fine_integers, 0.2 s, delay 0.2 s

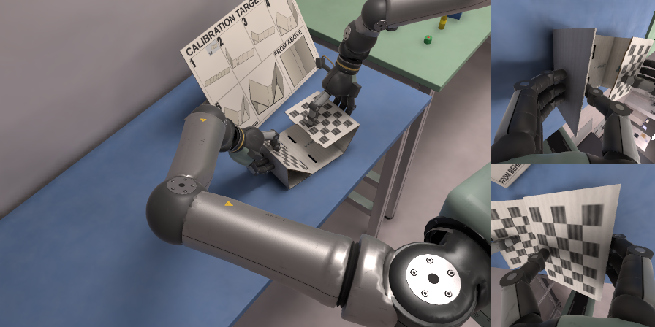R 608 -96 78, 0 39 -92, 1 -92 -39, 77, tips 0 -48 144, 23 46 146, 0 46 146, -23 45 146. L 609 81 64, 0 -62 -79, 0 -79 62, 24, tips 0 22 145, 23 -19 146, 0 -19 146, -23 -19 146. Base. Camera -34 549 1020, 53 -33 -78, -58 -81 -6
60829,-9575,7754,-27366,-77,4,7664,0,-4800,14448,2303,4607,14606,0,4633,14641,-2303,4459,14616,60943,8111,6441,24774,-47,-8,2389,0,2241,14543,2303,-1914,14621,0,-1918,14642,-2303,-1912,14643,0,0,0

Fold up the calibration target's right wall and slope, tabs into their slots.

60883,-9547,7625,-27561,-81,-43,4331,0,-2086,14067,2303,3153,14549,0,3262,14557,-2303,3070,14566,60869,8052,6108,24753,-14,-31,848,0,-461,13443,2303,-768,14272,0,-617,14142,-2303,-505,14106,-1,7,5
